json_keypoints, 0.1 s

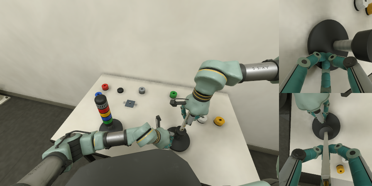R 342 -275 940, -1 0 -100, 78 -62 -1, 2, tips 0 -9 146, 11 7 146, -4 3 145. L 335 -219 774, 13 -64 -76, 15 -74 65, 0, tips 0 6 146, 5 -2 146, -5 -2 146. Base. Head -10 45. Camera 104 -16 1389, 69 -12 -71, -18 -98 0
{"right": {"points": [343.2, -275.1, 1060.1, 333.1, -268.1, 940.2, 350.6, -282.0, 940.0], "thumb": [0.0, -9.3, 146.0], "index": [10.9, 6.8, 145.7], "middle": [-4.1, 3.4, 145.2]}, "left": {"points": [320.3, -142.3, 865.2, 337.0, -226.3, 780.6, 334.0, -211.4, 767.6], "thumb": [0.0, 6.3, 146.0], "index": [4.6, -1.7, 146.3], "middle": [-5.1, -1.8, 146.1]}, "base": [0.0, 0.0, 0.000], "head": [-0.176, 0.787]}

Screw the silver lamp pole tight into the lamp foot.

{"right": {"points": [342.4, -275.1, 1060.6, 328.4, -259.0, 940.8, 353.9, -290.3, 940.4], "thumb": [0.0, 12.7, 132.0], "index": [-16.0, -10.2, 124.8], "middle": [18.9, -12.6, 125.2]}, "left": {"points": [320.3, -142.7, 860.7, 340.5, -245.0, 791.7, 329.8, -192.5, 746.5], "thumb": [0.0, -24.5, 122.3], "index": [-32.9, 19.0, 106.4], "middle": [32.3, 18.8, 106.7]}, "base": [0.2, 0.0, 0.000], "head": [-0.174, 0.787]}
